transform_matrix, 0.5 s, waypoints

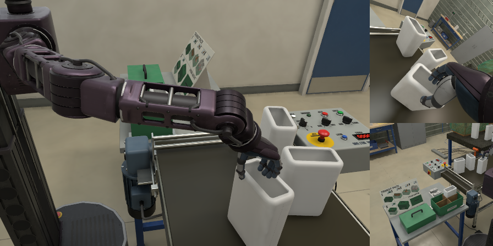R 527 -539 209, 0 0 -100, 99 13 0, 39, tips 13 14 104, 18 66 105, 3 66 105, -10 66 102, -23 68 92. Base. Camera 239 -923 621, 27 80 -54, 95 -30 3
matrix: -0.127 0.992 -0.002 0.527 0.992 0.127 -0.005 -0.539 -0.004 -0.002 -1.000 0.209; gripper: 0.039; thumb: 0.013 0.014 0.104; index: 0.018 0.066 0.105; middle: 0.003 0.066 0.105; ring: -0.010 0.066 0.102; little: -0.023 0.068 0.092
base: 0.000 0.000 0.000

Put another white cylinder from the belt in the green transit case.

matrix: -0.116 0.993 -0.004 0.528 0.993 0.116 -0.004 -0.543 -0.004 -0.005 -1.000 0.153; gripper: 0.026; thumb: 0.013 0.026 0.103; index: 0.018 0.057 0.104; middle: 0.004 0.058 0.104; ring: -0.010 0.058 0.102; little: -0.023 0.059 0.092
base: 0.000 -0.001 0.000
